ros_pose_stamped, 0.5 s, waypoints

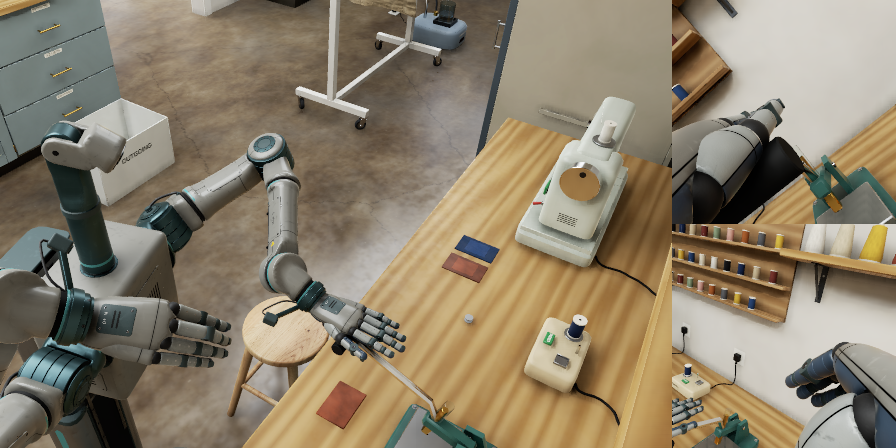R 360 -240 521, 26 50 -82, 96 -2 29, 93, tips 15 -10 122, 21 103 119, 4 105 123, -13 105 119, -28 101 98. L 559 23 199, 49 -16 -85, -81 26 -52, 26, tips 55 -104 74, 26 -140 92, 5 -150 97, -18 -141 93, -39 -120 81. Camera 652 -698 1148, -16 75 -65, 97 24 4
right_pose: {position: {x: 0.3605, y: -0.2405, z: 0.5214}, orientation: {x: -0.653, y: -0.697, z: -0.285, w: 0.082}}
right_gripper: {position: 0.0931}
right_thumb: {thumb_x: 0.0148, thumb_y: -0.0097, thumb_z: 0.1220}
right_index: {index_x: 0.0213, index_y: 0.1034, index_z: 0.1191}
right_middle: {middle_x: 0.0039, middle_y: 0.1049, middle_z: 0.1229}
right_ring: {ring_x: -0.0126, ring_y: 0.1054, ring_z: 0.1195}
right_little: {little_x: -0.0284, little_y: 0.1015, little_z: 0.0984}
left_pose: {position: {x: 0.5585, y: 0.0226, z: 0.1987}, orientation: {x: -0.566, y: 0.779, z: -0.219, w: 0.157}}
left_gripper: {position: 0.0261}
left_thumb: {thumb_x: 0.0551, thumb_y: -0.1039, thumb_z: 0.0741}
left_index: {index_x: 0.0264, index_y: -0.1402, index_z: 0.0924}
left_middle: {middle_x: 0.0047, middle_y: -0.1498, middle_z: 0.0970}
left_ring: {ring_x: -0.0179, ring_y: -0.1413, ring_z: 0.0932}
left_little: {little_x: -0.0395, little_y: -0.1200, little_z: 0.0815}

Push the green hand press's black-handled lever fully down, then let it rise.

right_pose: {position: {x: 0.3619, y: -0.2407, z: 0.5210}, orientation: {x: -0.654, y: -0.697, z: -0.284, w: 0.082}}
left_pose: {position: {x: 0.5280, y: 0.0296, z: 0.1087}, orientation: {x: -0.563, y: 0.774, z: -0.237, w: 0.169}}
left_gripper: {position: 0.0258}
left_thumb: {thumb_x: 0.0551, thumb_y: -0.1038, thumb_z: 0.0743}
left_index: {index_x: 0.0264, index_y: -0.1403, index_z: 0.0922}
left_middle: {middle_x: 0.0047, middle_y: -0.1497, middle_z: 0.0971}
left_ring: {ring_x: -0.0180, ring_y: -0.1410, ring_z: 0.0928}
left_little: {little_x: -0.0392, little_y: -0.1199, little_z: 0.0807}
